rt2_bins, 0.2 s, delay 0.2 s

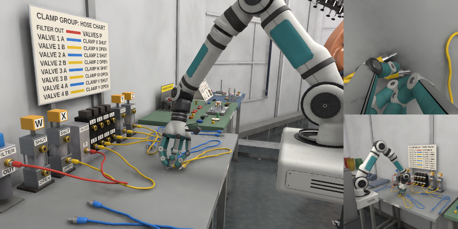R 515 13 25, -3 41 -91, 98 21 6, 29, tips 0 -16 146, -20 7 93, 16 21 146, -14 20 147, 12 4 124. Base. Camera 159 806 393, 40 -89 -22, -91 -41 1

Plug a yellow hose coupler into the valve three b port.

0 128 128 128 128 128 128 209 128 128 128 128 128 128 128 128 128 128 128 128 128 128 128 128 128 128
